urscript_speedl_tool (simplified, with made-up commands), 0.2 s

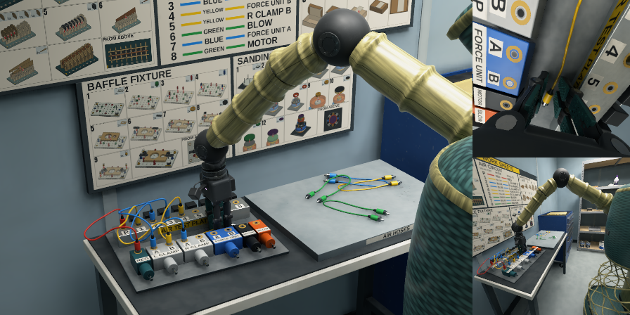R -60 900 1583, 6 100 3, -46 0 89, 22. Base. Camera 931, -1 41 91, 100 2 0

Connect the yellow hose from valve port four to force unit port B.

speedl(in_tool([-0.003, 0.001, -0.001, -0.01, 0.01, 0.00]), a=5)
rq_move(229)
set_base([0.000, 0.000, 0.00])
